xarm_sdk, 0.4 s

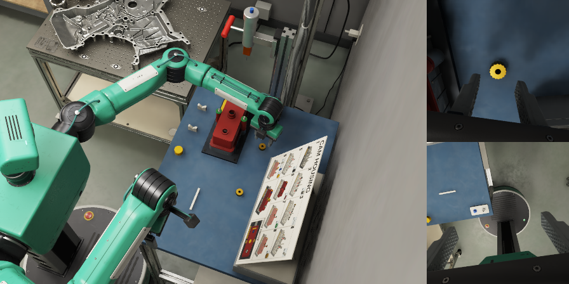R 501 -18 524, 0 0 -100, 0 -100 0, 110. L 633 550 66, 0 0 -100, 97 -26 0, 47. Base. Camera 747 -351 1672, -16 45 -88, 94 34 1
right.set_servo_cartesian([500.7, -17.9, 523.6, 179.9, 0.1, 0.0])
right.set_gripper_position(850)
left.set_servo_cartesian([632.6, 550.2, 65.7, -179.9, 0.0, 75.1])
left.set_gripper_position(360)
base.move(0.0, 0.0, 0.0)

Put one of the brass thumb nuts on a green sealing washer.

right.set_servo_cartesian([500.8, -17.7, 523.6, 179.9, 0.2, 0.0])
left.set_servo_cartesian([632.3, 549.9, 25.6, -180.0, 0.0, 75.1])
base.move(-0.1, 0.0, 0.0)
